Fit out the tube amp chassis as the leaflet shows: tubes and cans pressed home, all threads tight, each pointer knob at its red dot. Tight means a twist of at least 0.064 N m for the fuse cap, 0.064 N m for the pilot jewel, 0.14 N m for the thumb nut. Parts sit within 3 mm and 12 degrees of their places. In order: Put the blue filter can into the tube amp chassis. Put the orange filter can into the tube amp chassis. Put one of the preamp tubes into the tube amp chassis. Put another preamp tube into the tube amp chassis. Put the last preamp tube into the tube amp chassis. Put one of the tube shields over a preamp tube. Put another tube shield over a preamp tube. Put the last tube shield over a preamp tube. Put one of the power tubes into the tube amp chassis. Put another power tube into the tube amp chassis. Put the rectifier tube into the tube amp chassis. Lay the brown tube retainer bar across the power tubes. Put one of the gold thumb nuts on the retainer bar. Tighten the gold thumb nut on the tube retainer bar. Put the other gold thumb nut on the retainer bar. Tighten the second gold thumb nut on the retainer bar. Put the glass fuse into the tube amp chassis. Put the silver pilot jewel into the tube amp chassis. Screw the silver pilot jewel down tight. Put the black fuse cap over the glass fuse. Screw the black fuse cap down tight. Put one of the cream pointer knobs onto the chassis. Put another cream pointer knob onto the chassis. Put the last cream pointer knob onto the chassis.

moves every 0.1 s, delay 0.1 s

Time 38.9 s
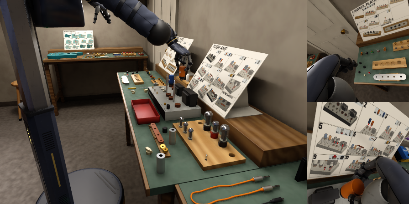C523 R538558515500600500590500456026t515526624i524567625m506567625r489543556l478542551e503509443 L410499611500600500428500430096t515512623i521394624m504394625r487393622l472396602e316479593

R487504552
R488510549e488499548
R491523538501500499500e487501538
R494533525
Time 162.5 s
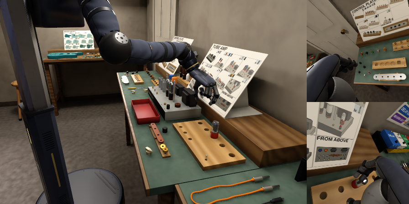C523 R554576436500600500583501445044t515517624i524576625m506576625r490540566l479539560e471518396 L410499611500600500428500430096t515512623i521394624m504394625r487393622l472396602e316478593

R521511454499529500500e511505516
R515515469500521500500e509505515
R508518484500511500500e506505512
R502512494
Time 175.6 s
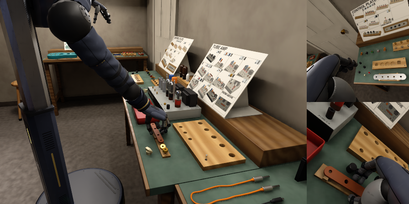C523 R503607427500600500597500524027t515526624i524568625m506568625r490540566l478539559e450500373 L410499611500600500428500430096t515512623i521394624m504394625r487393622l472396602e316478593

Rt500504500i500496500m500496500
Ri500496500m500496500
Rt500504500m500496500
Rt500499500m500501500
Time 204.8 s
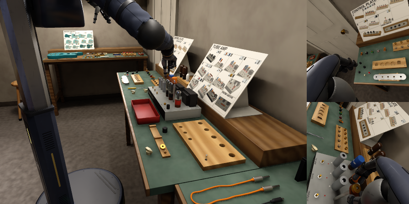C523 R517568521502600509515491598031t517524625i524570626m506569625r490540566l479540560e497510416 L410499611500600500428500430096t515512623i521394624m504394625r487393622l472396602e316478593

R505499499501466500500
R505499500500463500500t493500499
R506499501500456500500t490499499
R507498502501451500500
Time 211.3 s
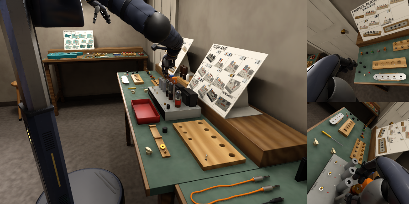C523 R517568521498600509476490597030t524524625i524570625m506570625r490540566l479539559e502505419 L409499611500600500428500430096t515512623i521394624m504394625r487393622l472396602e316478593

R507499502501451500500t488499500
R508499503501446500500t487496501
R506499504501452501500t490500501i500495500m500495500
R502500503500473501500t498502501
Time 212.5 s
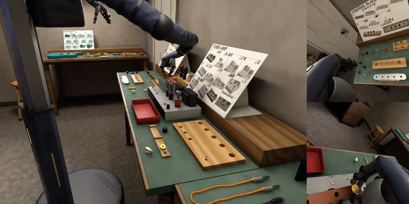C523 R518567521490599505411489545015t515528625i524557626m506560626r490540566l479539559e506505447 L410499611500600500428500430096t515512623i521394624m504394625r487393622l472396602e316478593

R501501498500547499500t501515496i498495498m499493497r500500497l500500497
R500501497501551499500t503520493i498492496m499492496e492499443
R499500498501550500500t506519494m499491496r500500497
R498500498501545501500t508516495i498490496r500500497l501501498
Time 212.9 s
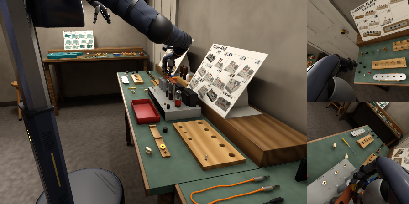C523 R518568521496600509456491589010t508534623i525559626m506559625r490540563l479540557e504506429 L410499611500600500428500430096t515512623i521394624m504394625r487393622l472396602e316478593

R497500499501540501500t507513497i497489496l501501498e486505474
R496500500500537500500r500500497l501501498e477521483
R496500500500538500500r500500497l500500498e471530490
R496500500501539500500e468534497
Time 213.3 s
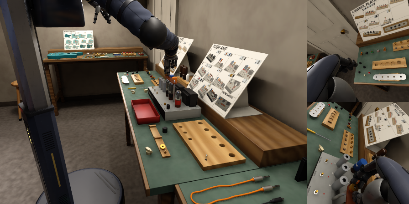C523 R518568521501600510513490599009t509534623i524559626m506557625r490540560l479541554e498508417 L410499611500600500428500430096t515512623i521394624m504394625r487393622l472396602e316478593

R496500501500541500500t507514496r500501497l500500498e463539507
R496500501500547500500
R497500501500553499500
R497500501500557499500m500494497r499501499l500501499
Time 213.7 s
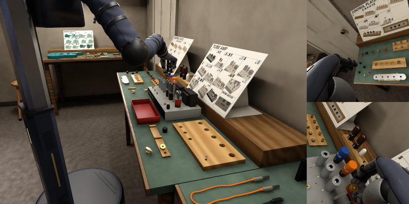C523 R518568521507599508570490571009t509534623i524559626m506557625r490541557l479541552e483524419 L410499611500600500428500430096t515512623i521394624m504394625r487393622l472396602e316478593

R498500502499558500500e456532561
R498500502499557500500e469519566
R499500502499557500500t506514496i498488496r500501499e479508568
R500500503499557500500
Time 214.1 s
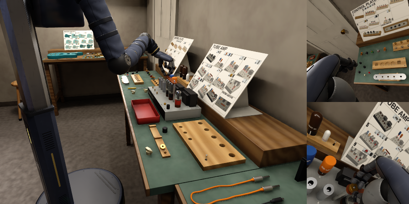C523 R518568521510599501599490496009t510534623i524560626m506556624r490542557l478542552e465538442 L410499611500600500428500430096t515512623i521394624m504394625r487393622l472396602e316478593

R499500503499552500500t504510497i498492497m500497499
R499500502499531500500t502503499i499499499m500499500
R499500502499511500500t501499500i499502500m500501500r500499500
Rt501498500i500503500m500502500
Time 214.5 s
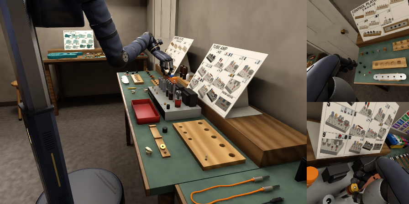C523 R518568521508600495580490441010t509534623i525560626m506557625r490542556l478542551e459537466 L410499611500600500428500430096t515512623i521394624m504394625r487393622l472396602e316478593

Rt501497500i500504500m500503499
Rt501495500i500505500m500506500r500500501l500500501
Rt503491501i499509500m500512501r500499504l500498504
Rt504493501i499506500l500499503
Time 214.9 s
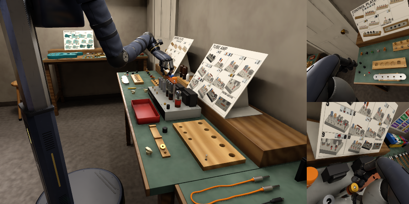C523 R518568521508599494580490441019t510529623i524565626m506562624r490541557l478541552e459536467 L410499611500600500428500430096t515512623i521394624m504394625r487393622l472396602e316478593

Rt504496501r500499507l501497504
Rt503499500m501501500l501498503
Rr500500504l501499503
Rr500500502
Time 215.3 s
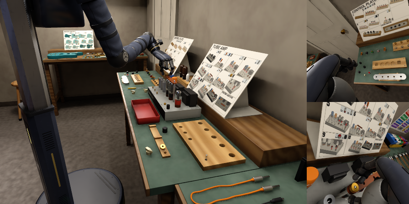C523 R518568521508599494580490441031t514524624i523570626m506570625r490540564l479538557e459536467 L410499611500600500428500430096t515512623i521394624m504394625r487393622l472396602e316478593

Rr500500502l500500501
Rl500500501
Rl500500501
hold
Rl500501501
R501500499
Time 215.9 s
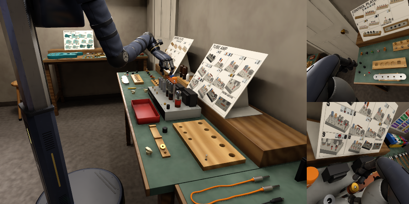C523 R518568521508599494580490441031t514524624i523570626m507570625r490540566l479539559e459536467 L410499611500600500428500430096t515512623i521394624m504394625r487393622l472396602e316478593

hold
hold
R500499499500496500500
R500500499500477500500e507505471
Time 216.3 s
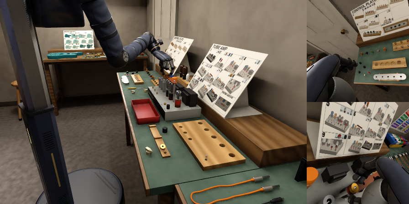C523 R518568521508599494580490442031t514524624i523570626m507570625r490540566l478539560e459536467 L410499611500600500428500430096t515512623i521394624m504394625r487393622l472396602e316478593

R501501499500457500500
R500501498500446500500
R499500498500443500500e523494430
R499500498500443500500
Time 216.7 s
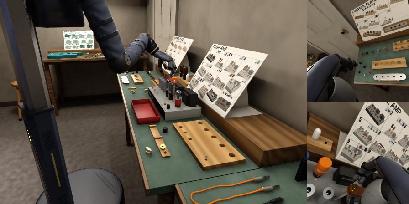C523 R518568521510599500599490500031t515524624i523570626m507570625r490540566l478539560e464538449 L410499611500600500428500430096t515512623i521394624m504394625r487393622l472396602e316478593

R500500499501443500500
R500499500501443501500e545462444
R500499500501444501500
R501499499501451501500
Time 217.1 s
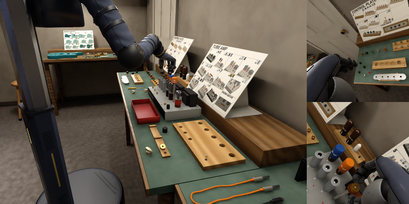C523 R518568521508600506567490574031t515524624i523570626m507570625r490540566l478539560e479528423 L410499611500600500428500430096t515512623i521394624m504394625r487393622l472396602e316478593

R502499499501459501500
R502499499501462501500
R502499499501464501500
R504499499501465500500
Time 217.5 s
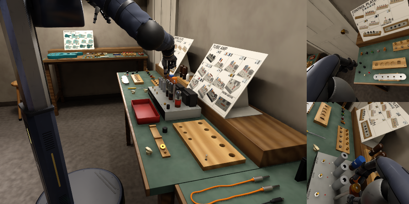C523 R517568521501600509512491599031t518523624i523570626m507570625r490540566l478539560e496510416 L410499611500600500428500430096t515512623i521394624m504394625r487393622l472396602e316478593

R505499500501465500500
R506499501501460500500t493500500
R506499501501454500500t489500501
R507499502501450500500t488498501
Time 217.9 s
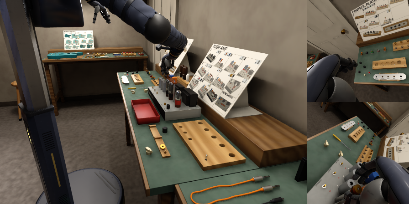C523 R516568520496600509458490590028t526526624i523570626m507570625r490540566l478539560e503506423 L409499611500600500428500430096t515512623i521394624m504394625r487393622l472396602e316478593

R508499504501446500500t485495501
R507500504501456500500t488502501i500494500m500495500
R502501503500477501500t498504500
Rt501506500i500493500m500495500
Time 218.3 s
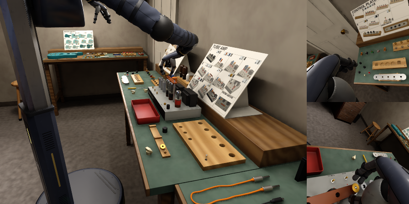C523 R519568521491599506412489546025t513527625i523567626m507567625r490540566l478539560e506506444 L410500612500600500428500430096t515512623i521394624m504394625r487393622l472396602e316478593

Rt502507500i500493500m500495500
Ri500493500m500495500
Rt501500500i500493500m500495500
Rt501500499m500499500
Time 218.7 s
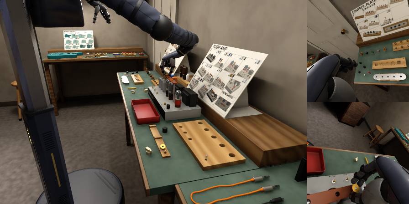C523 R518567521491599505411489544014t514531625i524560626m507562626r490540566l478539560e506505447 L409499611500600500428500430096t515512623i521394624m504394625r487393622l472396602e316478593

Rt502510497i499496498m500497498r500500499
Rt502518495i499494497m499495497r500500497l501500497
Rt502523493i498491496m499492496
R500500500500512500500t502516496i499493498m500495498r500500497
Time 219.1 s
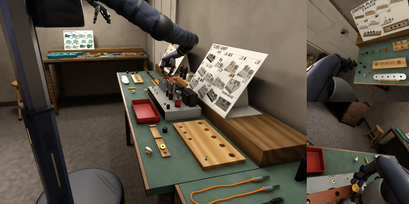C523 R518568521491599505411489544012t514533625i524558626m506561625r490540564l479539558e506505447 L410499611500600500428500430096t515512623i521394624m504394625r487393622l472396602e316478593

R499501500500534500500t502514496m500494498r500500497l501500498
R498500499500548499500t502515496i498492497r500500497l501500498
R499501498500551500500t505517495i497491497r500500497l500500498e491499445
R499501499500549500500t509519494i497490496m499492496r500500497l500500498
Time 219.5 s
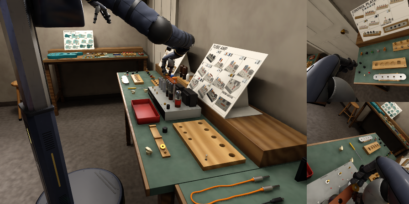C523 R518568521495600508443491582011t508534624i525558626m506561625r490540561l479540555e504507433 L410499611500600500428500430096t515512623i521394624m504394625r487393622l472396602e316478593

R499500499501543500500t514518494m499491496l500500498
R498500499501537501500t516516495i497487495m500493497r500501497l500501498e490501475
R497500499501534501500i497486494l500501498
R495501500500535500500i496484494m500498499
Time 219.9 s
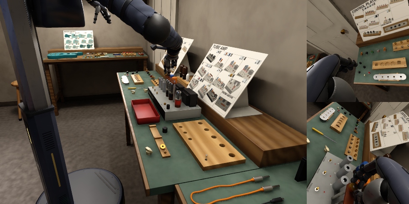C523 R519568521500599510500490599007t509537623i525561626m506556623r490540558l479540553e501505418 L410499611500600500428500430096t515512623i521394624m504394625r487393622l472396602e316478593

R495501500500536500500
R495501501500537500500t512516495i496485495r499501499l500501499e468536503
R495501502500543500500
R496501502500551500500t513516495i497483494m500499500r500502499
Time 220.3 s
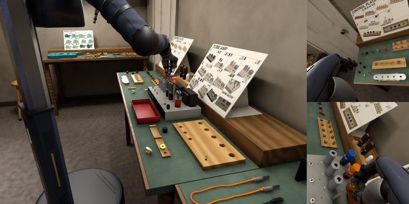C523 R519568521505599509551490585007t510536624i524562626m506556623r490541557l478541551e492515416 L410499611500600500428500430096t515512623i521394624m504394625r487393622l472396602e316478593

R497501503500556500500
R497500503500557499500
R498500504499557499500e464527565
R499501504499557500500e472515570
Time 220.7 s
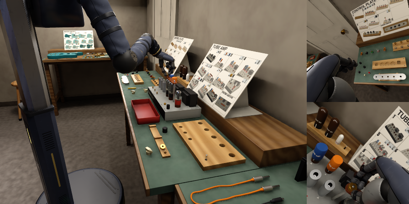C523 R518568520510599503597490523008t512535624i524561626m506556623r490543556l478542551e472534432 L410499611500600500428500430096t515512623i521394624m504394625r487393622l472396602e316478593

R500500504499557500500t512518494m500501501r499501500e478505573
R501500504499556500500t511516495i498486495e484496571
R501500504499538499500t505507498i499494498m500501500r500500499
R501500503499516499500t500499500i500501500m500500499r501499500
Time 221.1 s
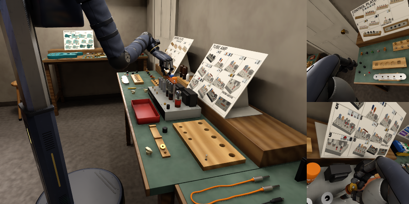C523 R517568521508600495584490446009t512535624i524561626m506556624r490543556l478542551e462537460 L409499611500600500428500430096t515512623i521394624m504394625r487393622l472396602e316478593

R502500502t500498500i499502500m500501499
Rt501497500i499503500m500503500
Rt502497500i500504500m500504500
Rt504491499i500509499m500513501r500499504l500499503
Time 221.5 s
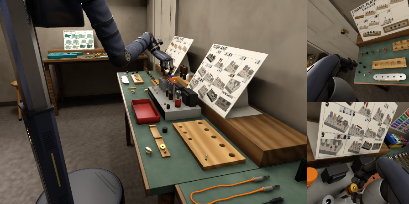C523 R518568521509599494580490441015t510531624i523564626m506558623r491542556l478542551e462536465 L410499611500600500428500430096t515512623i521394624m504394625r487393622l472396602e316478593

Rt505490499i500507499m500511501r499499503
Rt503493500i500504499m501507501r499499507l500498506
Rt501498501m501502501
Rt500501501i500499500r500499504l500500503
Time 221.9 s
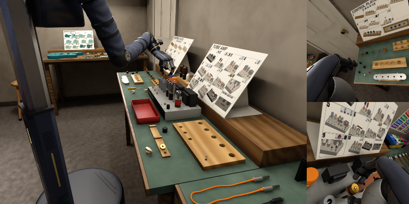C523 R518568521509599494580489441033t515522624i523571625m506569624r490541561l478540556e462536466 L410499611500600500428500430096t515512623i521394624m504394625r487393622l472396602e316478593

Rt500502500r500499503l501500502
Rr500500502
Rr500500502
Rl500500501
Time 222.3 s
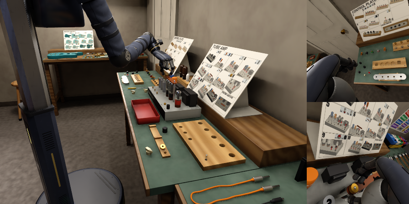C523 R518568521509599494580489441031t515524624i523570625m507570625r490540565l479539558e462536466 L410499611500600500428500430096t515512623i521394624m504394625r487393622l472396602e316478593

R500500499500499500500
R501500499500482500500
R501501499500460500500
R500501498500447500500e516503435
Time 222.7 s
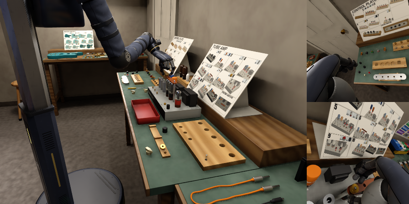C523 R518568522510599496590489457031t515524624i523570625m507570625r490540566l478539559e462537462 L410499612500600500428500430096t515512623i521394624m504394625r487393622l472396602e316478593

R499500497500444500500
R500500498500443500500
R500500499500443501500e537473436
R500500500501443501500
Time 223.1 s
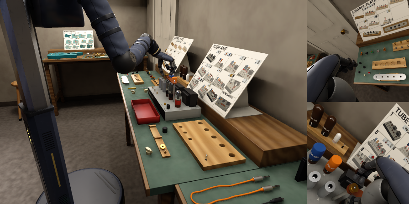C523 R518568521510599503593490536031t515524624i523570625m507570625r490540566l478539559e471535435 L410499611500600500428500430096t515512623i521394624m504394625r487393622l472396602e316478593

R500499500501443501500
R501499499501449501500
R502499498501458501500
R502499499501462501500
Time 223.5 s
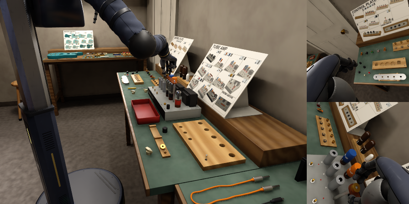C523 R518568521505600508541491591031t515524624i523570625m507570625r490540566l478539559e490518417 L410499611500600500428500430096t515512623i521394624m504394625r487393622l472396602e316478593

R503499499501464501500
R504499499501466500500t499500500
R505499500501466500500
R506499500501463500500t493500500
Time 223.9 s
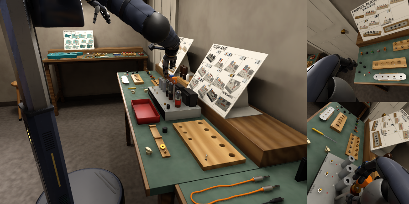C523 R517568521499600509490491599031t521524624i523570625m507570625r490540566l478539559e501505418 L409499611500600500428500430096t515512623i521394624m504394625r487393622l472396602e316478593

R507499501501458500500t490500500
R507499502501453500500t488498500
R508499503501448500500t487495501
R509500504501450500500t484499501i500495500m500495500e510493561
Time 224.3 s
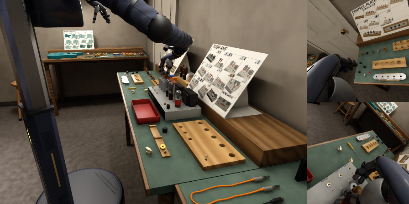C523 R517568520493599507434490575026t524529623i523570625m507570625r490540566l478539559e504506430 L409499611500600500428500430096t515512623i521394624m504394625r487393622l472396602e316478593

R503501503500468501500t496502500
R501501501500488500500i500495500
Rt501504500i500495500m500495500
Ri500495500
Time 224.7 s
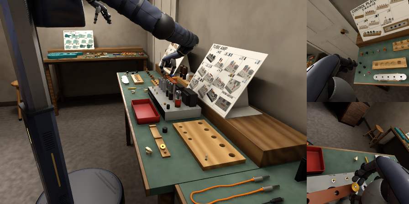C523 R519568522490599505411489545021t514529624i523565626m507565625r490540566l478539559e507504447 L410500612500600500428500430096t515512623i521394624m504394625r487393622l472396602e316478593

Rt501503500i500495500m500495500
Rt501499500i500494500m500495500
Ri500494500m499500500
R501500500500505500500t500501500i500499499m500499499
